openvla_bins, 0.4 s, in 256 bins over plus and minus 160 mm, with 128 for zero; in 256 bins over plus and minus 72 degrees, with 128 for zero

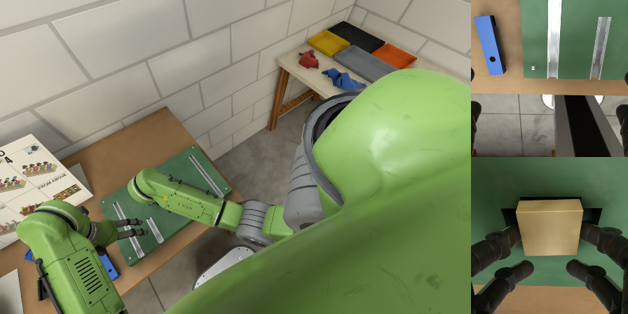R -280 127 789, -19 20 96, -79 55 -27, 46, tips 18 -30 147, 18 32 147, -18 23 146, -18 -23 146. L -346 255 607, 0 50 87, 79 -53 31, 126, tips 18 74 147, 18 -74 147, -18 -74 147, -18 74 147. Base. Camera 811, 0 -50 -86

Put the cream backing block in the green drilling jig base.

128 132 128 128 128 128 64 128 126 128 128 130 128 128 130 128 128 126 128 128 128 128 128 128 128 255 128 128 128 128 128 128 128 128 128 128 128 128 128 128 128
